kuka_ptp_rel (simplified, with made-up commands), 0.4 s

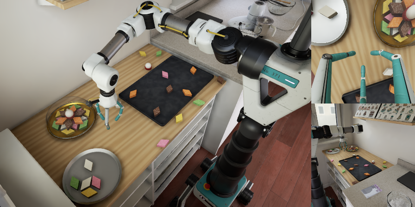R joints 56 91 -69 102 -99 73 -32, 402 -519 81, 8 -9 -99, -70 -71 1, 56, tips 0 -35 199, 30 17 200, -30 17 199. Torso joints 440. Base. Camera 699 83 915, -48 -47 -74, -70 71 0

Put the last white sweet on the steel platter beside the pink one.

PTP_REL {A1 -2.07, A2 6.00, A3 -2.00, A4 -1.38, A5 5.59, A6 -2.78, A7 7.29}
